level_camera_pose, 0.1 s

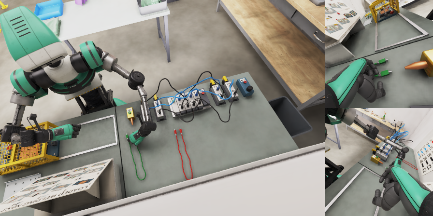R -576 796 287, -9 97 25, 94 0 34, 11, tips 17 28 106, 17 66 108, 6 43 74, -10 40 66, -21 39 59. L -268 996 296, -11 98 19, 86 0 52, 11, tips 17 -28 106, 18 -66 108, 6 -44 74, -10 -40 66, -21 -39 59. Base. Camera 992, -8 89 45, 100 9 0
R356699322491597525594500534011t500500500i500500500m500500500r500500500l500500500 L433749324489598519586500552011t500500500i500500500m500500500r500500500l500500500 B500500500

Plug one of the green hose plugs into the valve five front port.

Ri499500500l500500499 L433748324488597521586500552012t500501500
